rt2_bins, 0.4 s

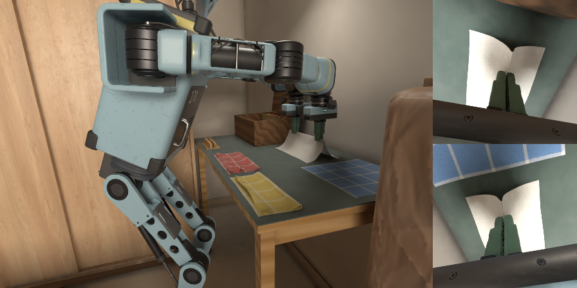R 551 99 862, 1 0 -100, -94 -34 0, 2. L 495 250 862, 0 0 -100, 94 35 0, 2. Base. Camera 270 -787 1073, -12 96 -24, 99 11 -6

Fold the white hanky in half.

0 125 126 161 128 128 128 255 124 126 160 128 128 128 255 128 128 128
